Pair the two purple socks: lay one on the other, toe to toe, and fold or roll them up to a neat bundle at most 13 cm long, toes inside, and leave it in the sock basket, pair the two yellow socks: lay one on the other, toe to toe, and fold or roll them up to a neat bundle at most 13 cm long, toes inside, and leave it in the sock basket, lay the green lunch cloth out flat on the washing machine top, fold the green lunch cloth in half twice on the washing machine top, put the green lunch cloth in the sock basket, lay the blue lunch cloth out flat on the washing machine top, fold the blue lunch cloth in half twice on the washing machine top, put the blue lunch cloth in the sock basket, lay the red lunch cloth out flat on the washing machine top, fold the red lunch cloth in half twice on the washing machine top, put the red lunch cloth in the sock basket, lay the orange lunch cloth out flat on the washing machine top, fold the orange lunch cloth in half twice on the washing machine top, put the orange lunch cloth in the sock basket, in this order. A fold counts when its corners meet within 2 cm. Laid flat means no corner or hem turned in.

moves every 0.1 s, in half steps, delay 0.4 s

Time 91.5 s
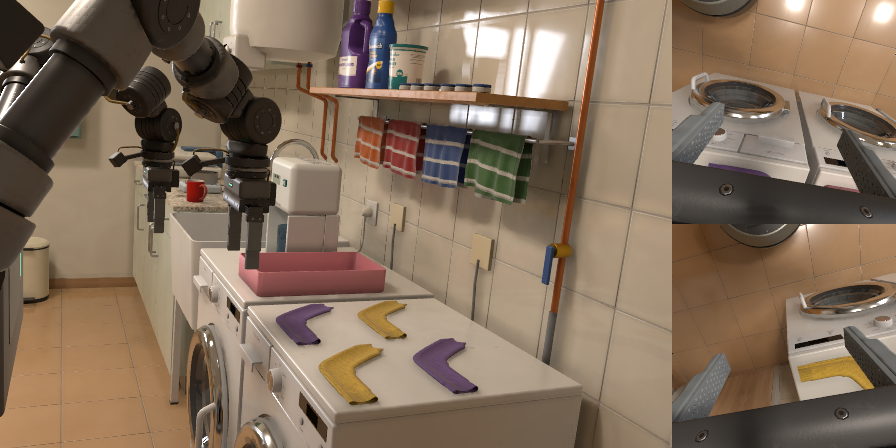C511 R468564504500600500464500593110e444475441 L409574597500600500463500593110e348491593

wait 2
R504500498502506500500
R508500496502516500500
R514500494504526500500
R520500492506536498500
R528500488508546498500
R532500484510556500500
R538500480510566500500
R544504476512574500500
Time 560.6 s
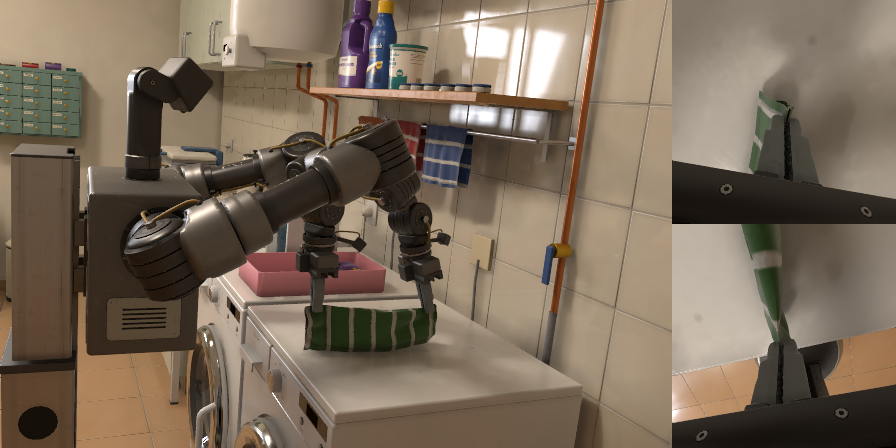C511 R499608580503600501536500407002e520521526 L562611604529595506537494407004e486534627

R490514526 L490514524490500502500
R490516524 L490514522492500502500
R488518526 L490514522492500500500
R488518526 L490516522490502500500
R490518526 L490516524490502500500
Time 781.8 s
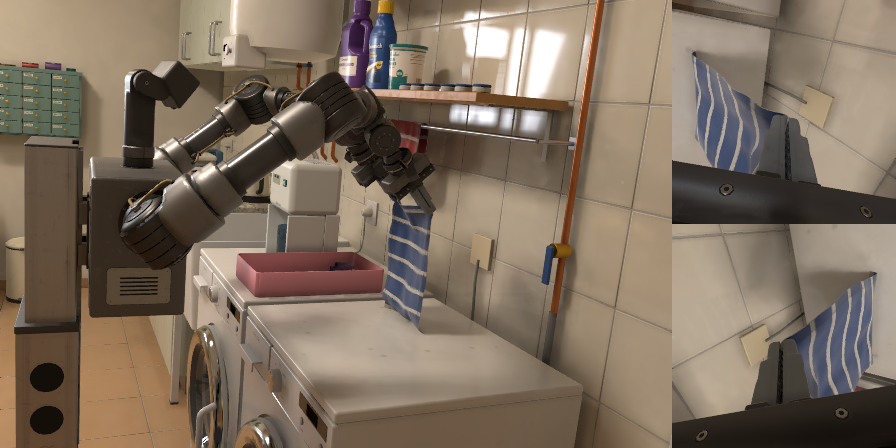C511 R560558626560576525430565471002e498503552 L545558669562576520572435524002e449503686

R488512496 L488512494
R476526492500500502500 L478526490500500502500
R468534488500502504500 L468536488498498504500
R468536486498502504500 L466536488498498504500
R464540486498502506500 L464540486498498506500
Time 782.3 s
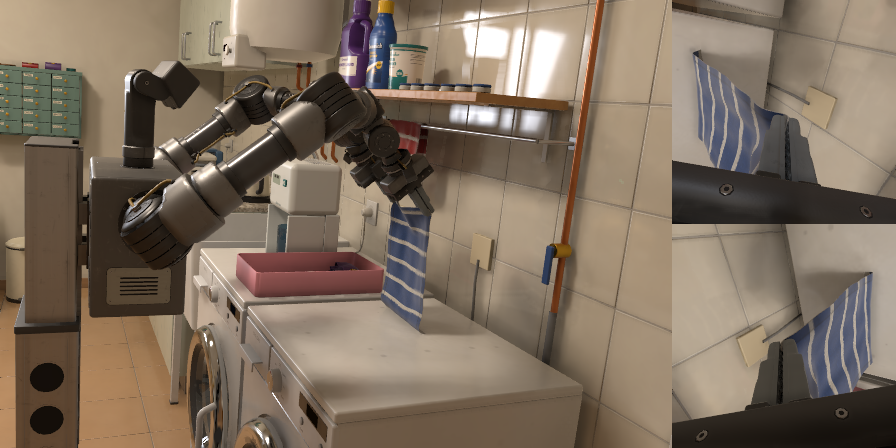C511 R560559626560576525430565471002e498503552 L544559669562576520572435524002e449503686

R460544486498502506500 L460542486498498506500
R456546484498504506500 L456546484498498506500
R454548482496504506500 L452548482498498506500e498504508
R452548482496502506500 L452550482498496506500
R450548482498502508500e502504496 L450548482498496508500
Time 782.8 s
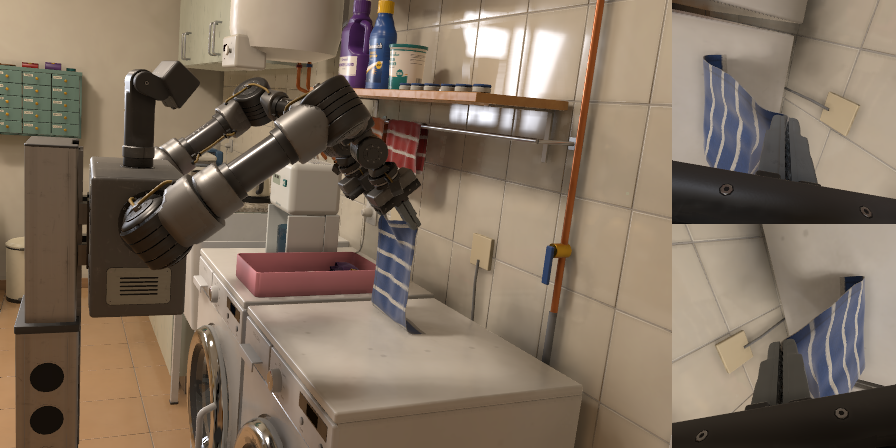C511 R551569623558578523427562471002e501504548 L535569665559578520574438525002e449504690

R452548482498502508500 L452548482496498508500
R452548482498502508500 L452548482496500508500
R450550482496500506500 L450550482496500506500
R450552480496500506500 L448552480498500508500
R446554480496500508500 L446554480498500508500
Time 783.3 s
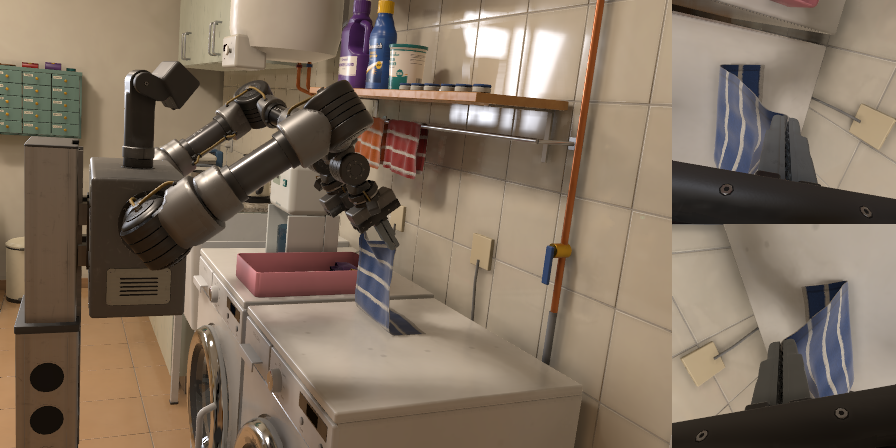C511 R539581619554582520423558472002e502506547 L523581661554582520577442528002e449506692

R442556478498500510500 L444556478498500508500e512510494
R440558478498500508500 L440558478496500508500e514512492
R440560478498500508500 L438560478496500510500e518516490
R440560478496500508500 L440558478496500508500e520520488
R442556478496500508500 L442558478498500508500
